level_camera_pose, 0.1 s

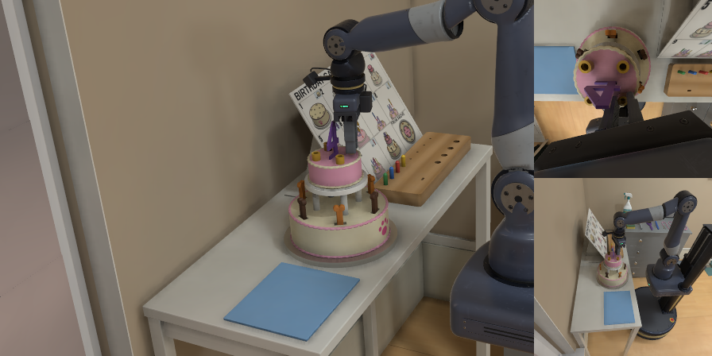R 103 689 1640, -1 100 0, 24 0 97, 17. Base. Camera 1740, -4 41 91, 99 11 0
R526672660499600500524500597017 B500500500

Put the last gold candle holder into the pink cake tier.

R526672660499600500524500597032
